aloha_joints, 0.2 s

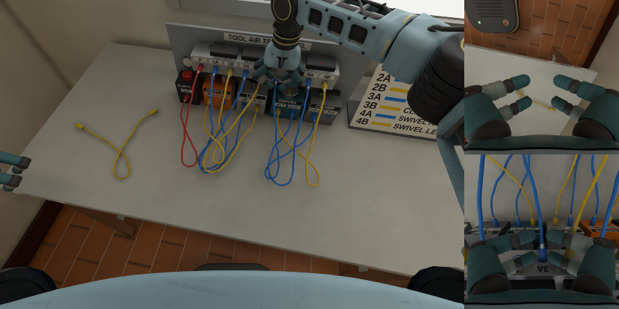R joints 90 17 -97 57 92 -83 -38, 600 -119 170, 3 -1 -100, 21 98 0, 12, tips 19 -15 108, 19 13 108, -19 16 108, -19 -16 108. L joints 94 111 -95 126 88 -90 -75, 305 452 191, 0 0 -100, 0 100 0, 28, tips 19 22 109, 19 -22 109, -19 -22 109, -19 22 109. Torso joints 752. Base. Head 0 60. Camera 121 2 616, 50 0 -86, 0 -100 0
[1.642, 1.930, -1.653, 2.192, 1.541, -1.569, -1.311, 0.25, 0.019, 0.022, 0.109, 0.019, -0.022, 0.109, -0.019, -0.022, 0.109, -0.019, 0.022, 0.109, 1.575, 0.305, -1.688, 1.003, 1.611, -1.454, -0.662, 0.10, 0.019, -0.015, 0.108, 0.019, 0.013, 0.108, -0.019, 0.016, 0.108, -0.019, -0.016, 0.108, 0.752, 0.000, 0.000, 0.000, -0.002, 1.040]

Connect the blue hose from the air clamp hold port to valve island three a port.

[1.642, 1.935, -1.653, 2.194, 1.541, -1.568, -1.314, 0.26, 0.019, 0.022, 0.109, 0.019, -0.022, 0.109, -0.019, -0.022, 0.109, -0.019, 0.022, 0.109, 1.612, 0.331, -1.672, 1.110, 1.622, -1.500, -0.495, 0.27, 0.019, -0.023, 0.110, 0.019, 0.022, 0.109, -0.019, 0.023, 0.109, -0.019, -0.023, 0.109, 0.752, 0.000, 0.000, 0.000, -0.002, 1.039]
